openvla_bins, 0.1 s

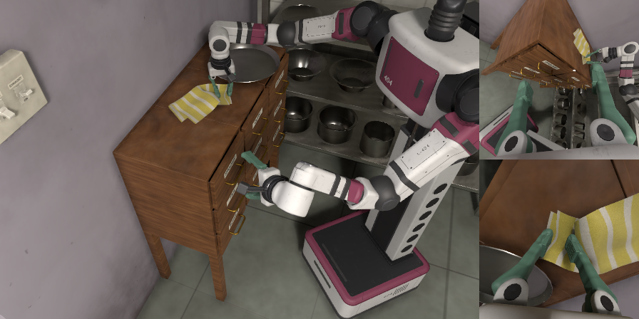R -59 -244 1432, 4 67 74, -98 17 -11, 24. L 27 42 1056, -46 -23 86, -11 -95 -31, 100. Camera 1818, -3 -67 -74

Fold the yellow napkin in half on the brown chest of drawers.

128 128 128 128 128 128 60 128 128 128 128 128 128 255
